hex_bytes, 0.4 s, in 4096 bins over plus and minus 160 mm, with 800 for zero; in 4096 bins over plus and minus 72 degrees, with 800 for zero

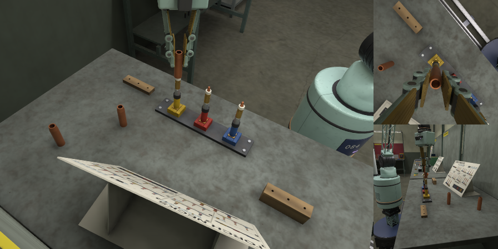R 5 457 644, 0 100 0, 99 0 14, 24. Base. Camera 699, 5 76 65, 100 -6 0

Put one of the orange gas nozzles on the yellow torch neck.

8007EF9DB800800800FFC800800800
